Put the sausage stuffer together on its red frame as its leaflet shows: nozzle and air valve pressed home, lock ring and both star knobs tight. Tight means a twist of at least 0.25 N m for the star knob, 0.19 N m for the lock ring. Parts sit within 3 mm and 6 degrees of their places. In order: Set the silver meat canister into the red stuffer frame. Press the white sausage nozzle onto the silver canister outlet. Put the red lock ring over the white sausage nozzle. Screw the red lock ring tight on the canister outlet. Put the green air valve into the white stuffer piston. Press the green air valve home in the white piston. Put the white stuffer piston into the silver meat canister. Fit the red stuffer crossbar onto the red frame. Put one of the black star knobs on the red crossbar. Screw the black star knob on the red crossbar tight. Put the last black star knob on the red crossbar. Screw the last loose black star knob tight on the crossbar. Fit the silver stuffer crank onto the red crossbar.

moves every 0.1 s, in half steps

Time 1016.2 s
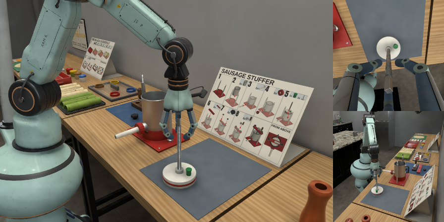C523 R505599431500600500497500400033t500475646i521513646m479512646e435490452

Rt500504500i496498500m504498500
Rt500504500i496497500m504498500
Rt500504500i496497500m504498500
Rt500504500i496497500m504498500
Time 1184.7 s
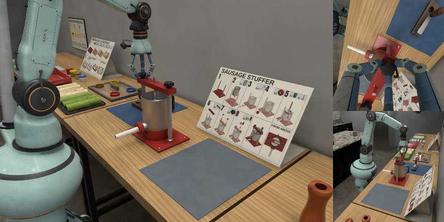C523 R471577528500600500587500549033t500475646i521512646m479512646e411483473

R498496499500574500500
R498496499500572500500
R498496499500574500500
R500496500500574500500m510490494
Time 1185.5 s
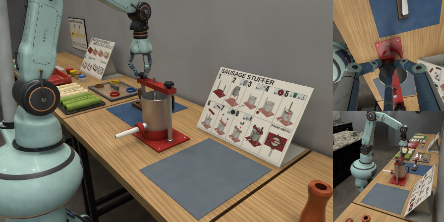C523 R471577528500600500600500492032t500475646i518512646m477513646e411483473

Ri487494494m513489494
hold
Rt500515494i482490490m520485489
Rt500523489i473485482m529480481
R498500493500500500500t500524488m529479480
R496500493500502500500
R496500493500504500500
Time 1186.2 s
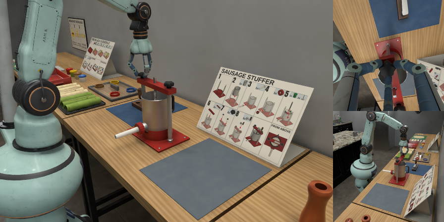C523 R471577529500600501600500490031t500475645i517511645m478512646e411483473

R496500493500506500500
R498500493499506502500
R498498493498506501500
R498498493498506499500
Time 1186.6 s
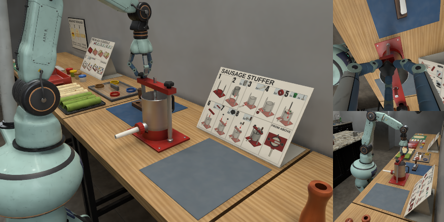C523 R471577528500600500599500485031t500476645i518510645m479513646e411483473

R498498493500506500500
R498498493500506500500t500523489i472487482m526477481
R497498495500506500500
R497498495500506500500
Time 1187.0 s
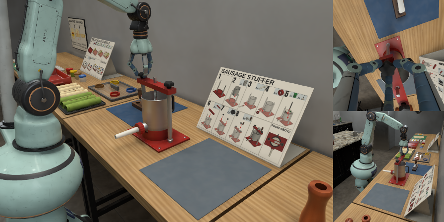C523 R471577528500600500598500480031t500475645i519510645m479513646e411483473

R497500495500506500500
R497500495500508500500
R497500495499508502500i471489482m525475481
R497500497499506502500
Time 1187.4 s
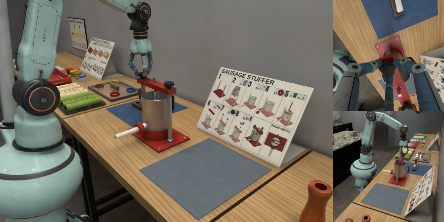C523 R471577528500600501597500475031t500475645i519509645m480514646e411483473

hold
R497500495498504499500
Ri470490482m524474480
R497500495500504500500
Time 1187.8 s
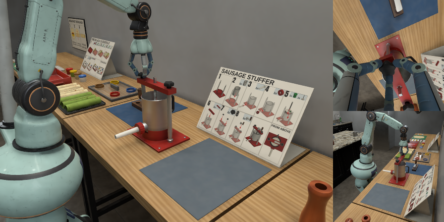C523 R471577528500600500596500473031t500475645i519509645m480514646e411483473

Rt500524488i470491482m523473480
R497500495500504500500
hold
Ri470492483m523472480
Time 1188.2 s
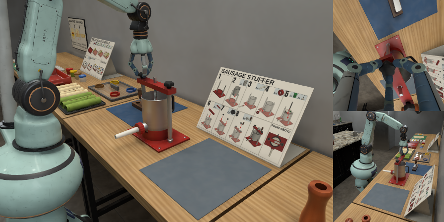C523 R471577528500600501596500472031t500475645i519509645m480514646e411483473

R497500495500504500500
hold
R499500496498504501500i470493483m523471479
R499500496498504501500
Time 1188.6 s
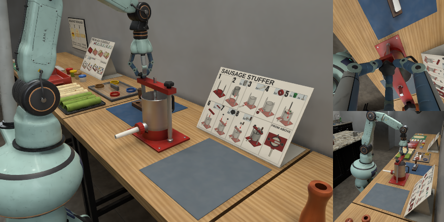C523 R471577528500600501596500471031t500475645i519509645m480513646e411483473

R497500495500504500500
R497500495500504500500i470494483m522471480
R497500495500504500500
R497500495500504500500
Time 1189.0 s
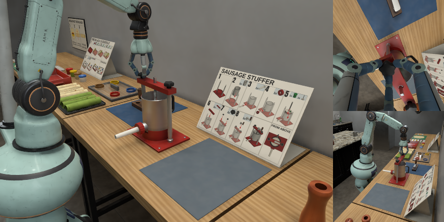C523 R471577528500600500595500469031t500475645i519509645m480513646e411483473

hold
R499500496498504501500
Ri471495484m521470480
R497500497500504500500
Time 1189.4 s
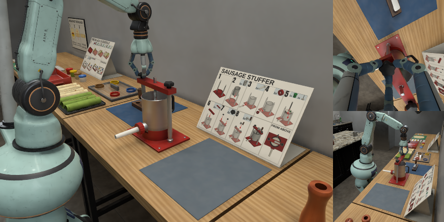C523 R471577528500600500594500467031t500475645i519509645m480513646e411483473

hold
R497500495500504500500
R497500495500506500500
hold
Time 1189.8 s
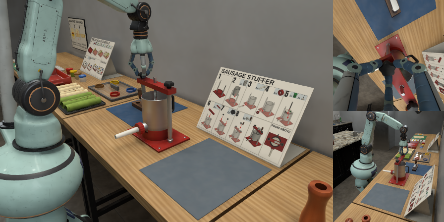C523 R471577528500600501594500466031t500475645i519510645m479513646e411483473

hold
R497500497498504501500
Ri471496484m521470480
R497498497500504500500
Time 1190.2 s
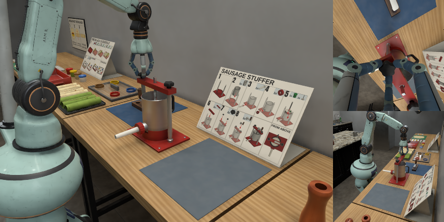C523 R471577528500600500593500464031t500475645i519510645m479513646e411483473

R498500499500500500500
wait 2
R499500498
hold
Rt500519492i480493490m520478485
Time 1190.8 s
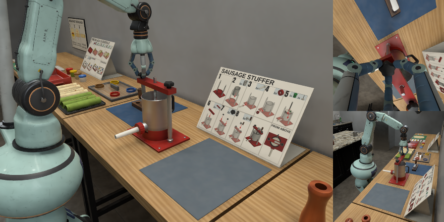C523 R471577528500600500594500465031t500475645i518510645m479513646e411483473

Rt500507498i492499498m507492497
Rt500499500i501501500m499500500
Rt500497500i502502500m497501500
Rt500495500i503503500m495501500
Rt500490500i510507500m491503500
R500500500i511507500
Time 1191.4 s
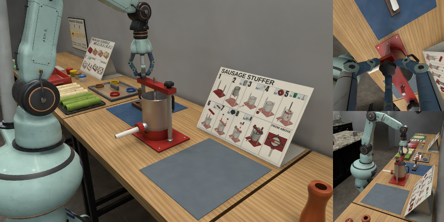C523 R471577528500600500593500464046t500467646i525515646m473516646e411483473

Rt500495500i508505500
Rm498501500
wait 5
R500502500
hold
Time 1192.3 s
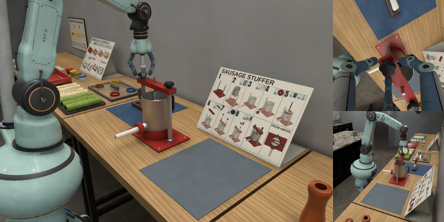C523 R471577528500600500593500464055t500464646i531518646m469517646e411483473

R500502500
hold
hold
R500490500500496500500
R499480502500490500500
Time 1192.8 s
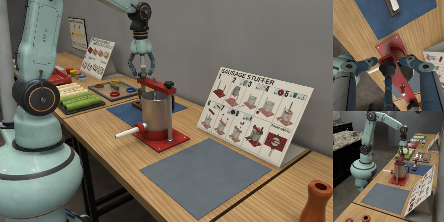C523 R471576528500600500594500465055t500464646i531518646m469517646e411483473

R500474506500482500500
R501470513500476500500
R502470523500470500500
R503476532500466500500
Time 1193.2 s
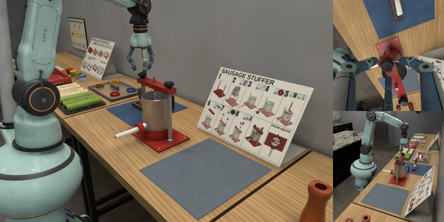C523 R471570531500600500598500482055t500464646i531518646m469517646e411483473

R503488540500464500500
R501496546500462500500
R501502548500462500500
R500504550500464500500
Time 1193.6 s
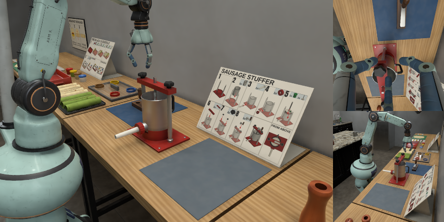C523 R471569540500600500599500510055t500464646i531518646m469517646e414485478

R498504551502464501500
R498504551502464501500
R498506543502464501500
R498510537500464500500
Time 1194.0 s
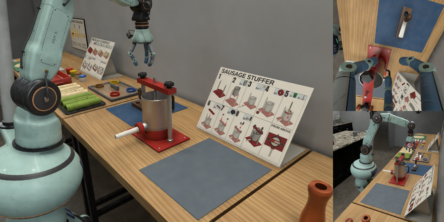C523 R471570551500600500593500537055t500464646i531518646m469517646e418488485

R498516530500464500500
R499524525500462500500
R500526523502462499500
R500528523502462499500
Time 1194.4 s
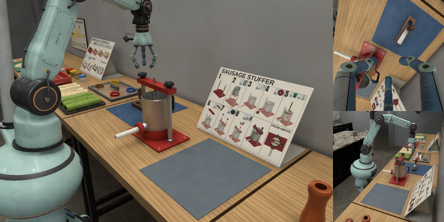C523 R470574556500600499581501558055t500464646i531518646m469517646e420491489

R500528521500464500500
R503528520500464500500
R505526520500464500500
R505528520500464500500
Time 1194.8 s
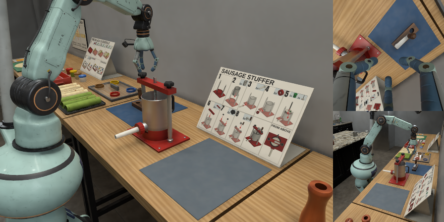C523 R471580561500600500559500581055t500464646i531518646m469517646e422494494

R503530520500464500500
R500530521500464500500
R501528519502464501500
R501526517502462501500
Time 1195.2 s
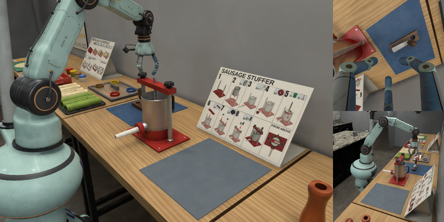C523 R471587566500600500535500594055t500464646i531518646m469517646e424497498

R501526517500462500500
R501526519500464500500
R501526519500464500500
R501526517501464498500
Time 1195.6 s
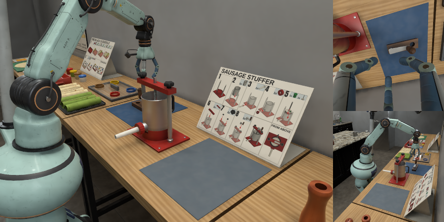C523 R471592570499600500508500600055t500464646i531518646m469517646e426500502

R502532513501464498500
R503536511500464500500
R502540509500464500500
R500540506502462501500
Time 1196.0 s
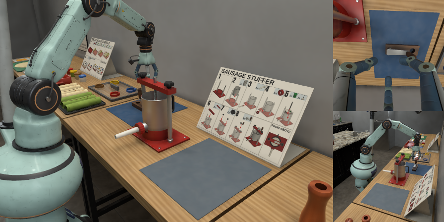C523 R472600572500600500480500598055t500464646i531518646m469517646e428504505

R499542504502462501500
R499544502500464500500
R498546501500466500500
R498548501500466500500
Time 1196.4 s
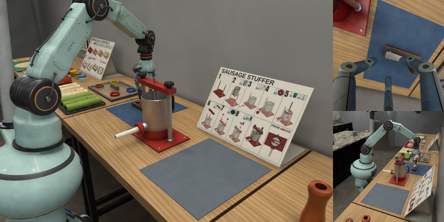C523 R471608573500600500457500590055t500464646i531518646m469517646e429507508

R496548501500472500500
R496550501500478500500
R499540502501484498500
R501530502
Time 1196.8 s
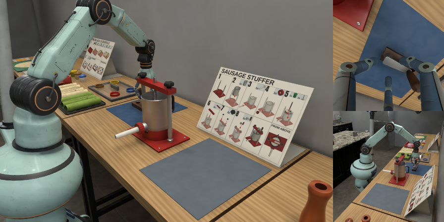C523 R471620573500600500439500579055t500464646i531518646m469517646e431511511

R502514501500498500500
R500504500
hold
hold
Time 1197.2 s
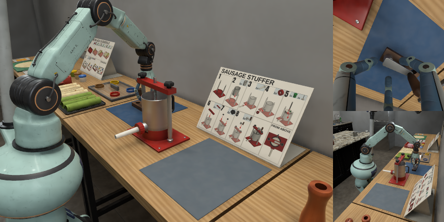C523 R471621573500600500438500579055t500464646i531518646m469517646e432512512

R502506501t500502500i498498500m503499500
R502514501t500510498i487492496m513493496
R502522501t500503500i496497499m505498499
R502528501t500512497i485491495m515491495
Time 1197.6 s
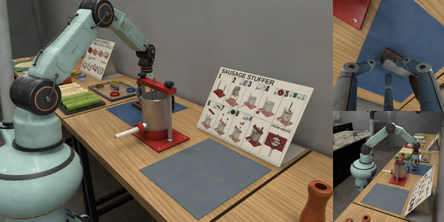C523 R471624574500600500438500579040t500470645i523513644m477513644e432513513

R500530500t500497501i505503502m494503502
R500530500502498499500
R500524500t500493502i509506503m490506503
R500516500500500500500m495503501
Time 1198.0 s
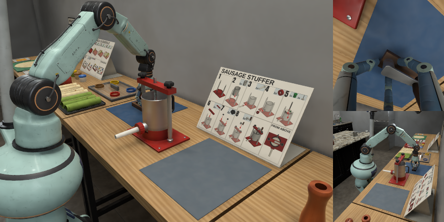C523 R471631574500600501438500578049t500468646i528516646m472516646e433516514

Ri502501501m499501501
hold
R500500500
hold
Rt500505500i495497500m506497500
Rt500511500i489494500m511494500
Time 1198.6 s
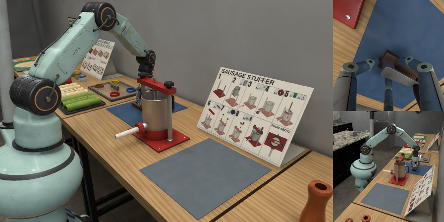C523 R471631574500600500438500578049t500468646i528516647m472516647e434517515

Rt500511501i489494500m511494500
Rt500512500i489494499m510494499
Rt500506498i492495497m508495497
Rt500501500i499499500m503498500
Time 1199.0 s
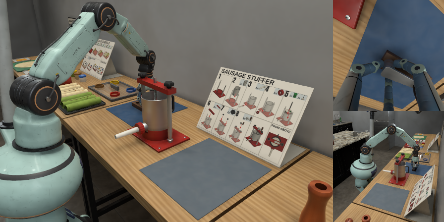C523 R471631574500600500438500578024t500479647i518511647m483510646e434517515

Rt500509496i489494495m510494495
Rt500515493i482489490m517490490
Rt500517492i479488488m519489488
Ri481489489
Rt500515493m517490490
hold
Ri481488489
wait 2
R500496500
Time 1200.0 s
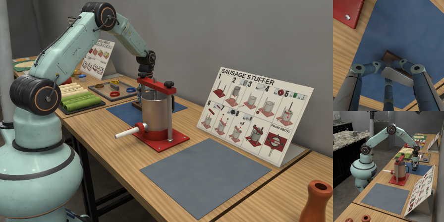C523 R471632574500600500438500578022t500481646i517510646m485509646e434517515

R500492500
R500488500
R500486500
R500484500
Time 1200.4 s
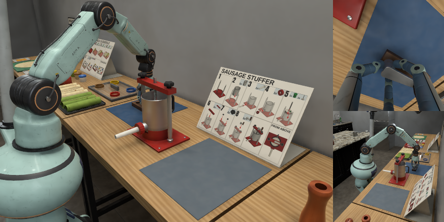C523 R471630574500600500438500578022t500481646i517510646m485509646e433516514

R499484498
R498482499
R498482499t500517492i479486487m520488488
R500482500t500519491i477485485m522487486
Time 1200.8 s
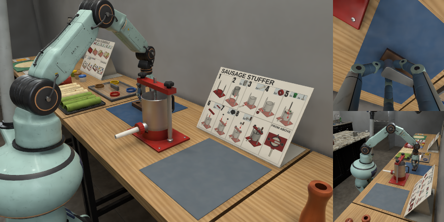C523 R471626574500600500438500578022t500481646i517510646m485509646e432514513

R500480500t500521489i474484482m524486484
R500478500
R498480499
Rt500520490i475484483
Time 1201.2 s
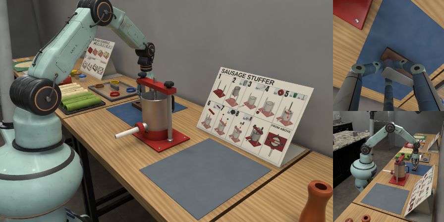C523 R471622573500600500438500578021t500481646i517510646m485509646e431512512

hold
hold
R500494500500504500500
R501490498500508500500
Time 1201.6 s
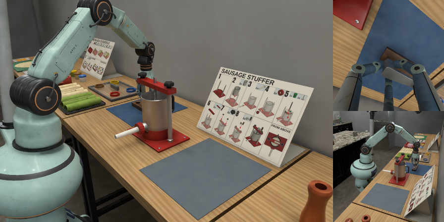C523 R471621573500600500439500579021t500481646i517510646m485509646e431512512

R501484498502512501500
R501478496502518501500
R502470494500526500500
R504466493500530500500
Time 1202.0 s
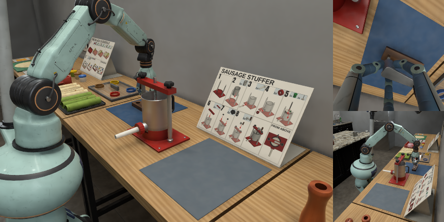C523 R471617573500600500450500587021t500481646i517510646m485509646e430509510

R505462495500532500500
R505458495499534502500
R504460493499536502500
R504462493500536500500
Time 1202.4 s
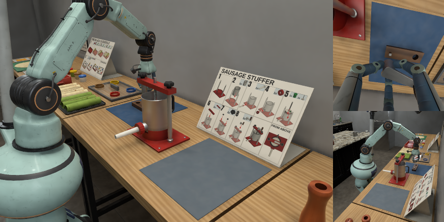C523 R472608571500600500474500597021t500481646i517510646m485509646e429506507

R502462492500536500500
R503464488500536500500
R504464485500536500500
R505464483500534500500i475483483
